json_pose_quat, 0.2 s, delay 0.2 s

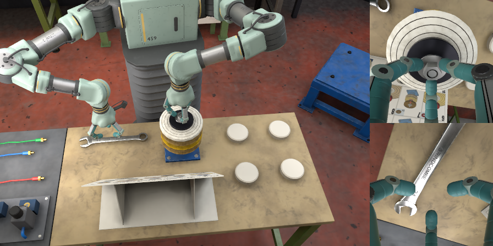R 318 -272 869, 4 -1 -100, 99 -11 4, 48, tips 0 -32 133, 27 16 132, -28 16 133. L 395 7 1016, 0 0 -100, -60 80 0, 28, tips 0 21 145, 18 -11 146, -20 -12 145. Base. Camera 1102 -131 1936, -58 13 -80, 21 98 0
{"right": {"position": [0.318, -0.272, 0.869], "rotation": [0.015, 0.746, 0.666, 0.010], "gripper": 0.048, "thumb": [0.000, -0.032, 0.133], "index": [0.027, 0.016, 0.132], "middle": [-0.028, 0.016, 0.133]}, "left": {"position": [0.395, 0.007, 1.016], "rotation": [0.001, -0.317, 0.949, 0.000], "gripper": 0.028, "thumb": [0.000, 0.021, 0.145], "index": [0.018, -0.011, 0.146], "middle": [-0.020, -0.012, 0.145]}, "base": [0.000, 0.000, 0.000]}

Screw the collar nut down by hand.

{"right": {"position": [0.317, -0.272, 0.869], "index": [0.028, 0.016, 0.132]}, "left": {"position": [0.398, 0.005, 1.018], "rotation": [0.002, -0.701, 0.713, 0.000], "gripper": 0.034, "thumb": [0.000, 0.024, 0.146], "index": [0.022, -0.012, 0.147], "middle": [-0.022, -0.013, 0.147]}}
